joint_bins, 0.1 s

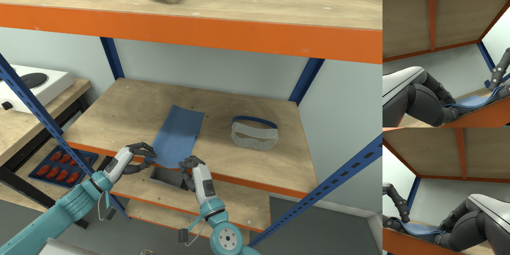R joints 7 11 -59 102 -84 -26 118, 388 109 971, 54 70 -47, 66 0 76, 0, tips 15 37 125, 21 52 126, 4 52 126. L joints -25 34 -3 116 -19 15 68, 395 217 973, 62 -58 -53, -64 0 -76, 6, tips 16 -34 125, 21 -53 126, 5 -58 126. Torso joints 387. Camera 121 19 1444, 67 16 -73, 24 -97 0

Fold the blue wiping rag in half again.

127 128 128 128 128 128 128 0 128 130 127 128 128 128 128 126 127 128 128 128 127 128 128 128 0 128 126 127 128 128 128 128 130 127 128
